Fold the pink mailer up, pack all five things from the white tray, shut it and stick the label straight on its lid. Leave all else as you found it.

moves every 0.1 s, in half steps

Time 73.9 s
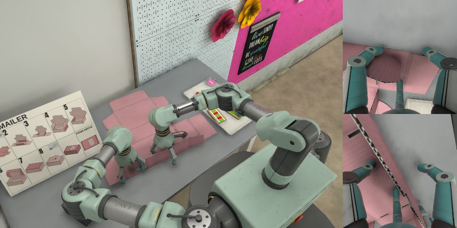C550 R501778423512598487459493409090t500433646i545526647m462510644e561704446 L463776404507600500462503408104t500563647i550478649m445468647e440703338

Rt500507502m477530502 L574496526492522504500i511477494
Rt500513502m473532501 L569496516492518507500i513478493
Rt500517502m472533500 L539498503491514508500i507485495
Rt500517501m471532499 L522498492493510505500i501499499
Rt500517501m472533498 L510498490496506502500i495509503
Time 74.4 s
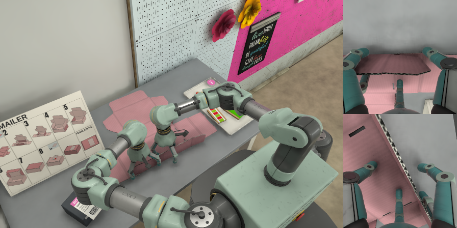C550 R502778425512598487459493409089t500438647i545526647m462520645e561704446 L473776408505600495451498413119t500563647i562455643m445468647e443703347

Rt500518500m472532497 L503498492499504502500i494512504
Rt500518500m473529496 Li495510503
Rt500517500 L491500498500496500500
Rt500517500m479518496 L466502501502482497500
Rt500519500m487507498 L438502497507466495500i499501500
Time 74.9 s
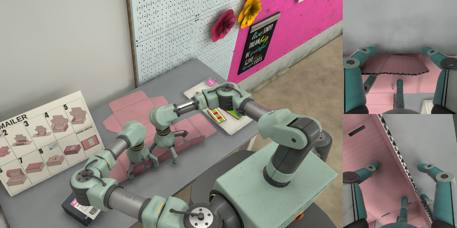C550 R502778424513598487460493409109t500442646i545526647m442551643e561704445 L472776407505600495454498411111t500563647i556468646m445468647e443702346

Rt500520500m495499501 L414502480511452496500
Rt500521500m500493502 L404496457511444499500i498500501
Rt500522500m503489503 L408480426513440503500
Rt500523500m507485504 L424470419511444506500i491500502
Rt500525499m510482504 L452474439i490500501
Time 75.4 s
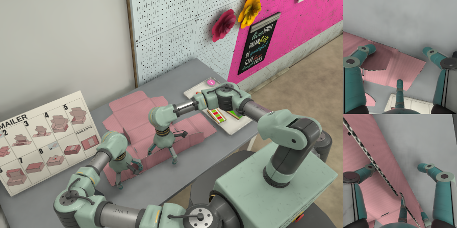C550 R501778423513598488460494408108t500442647i545526647m442548643e561704445 L456773396504600505488505401112t500563647i558469647m445468647e436700329

Rt500526498m513480504 L476484466503478502500i490499501
Rt500526498m515478504 L493494487i493499500
Rt500524498m518476504
Rm520474503 Li498499500
Rt500511499m522473502 Li500499500
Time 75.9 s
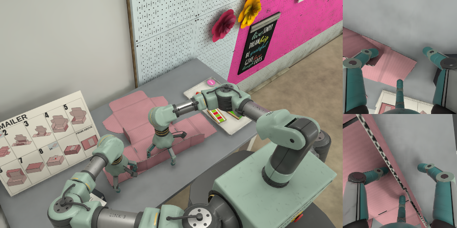C550 R500778422510598484461489409088t500465645i545526647m444540644e561705445 L453772393503600506494506400108t500563647i551469647m445468647e435699323

Rt500503500m523472501 Li501499500
Rt500497501m525471500 Li502499500
Rt500494502m524471500 L506498499i503499500
Rt500491503m521472499 L506498499i503499499
Rt500489503m516477499 Li503499499
